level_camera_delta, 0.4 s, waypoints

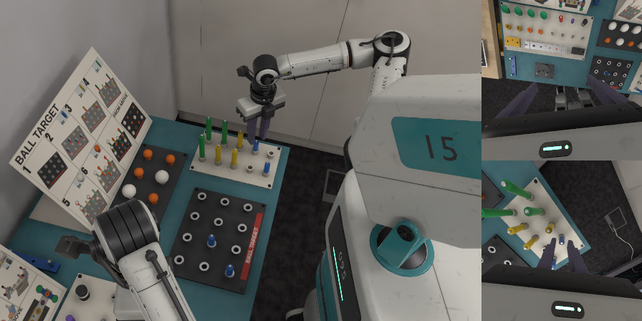R 106 1017 857, 0 100 0, 86 0 51, 29. L -104 733 250, 0 100 0, -4 0 100, 128. Camera 1949, 5 80 60, 100 -6 0

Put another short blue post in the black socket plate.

R500538499500500500500 L500500500
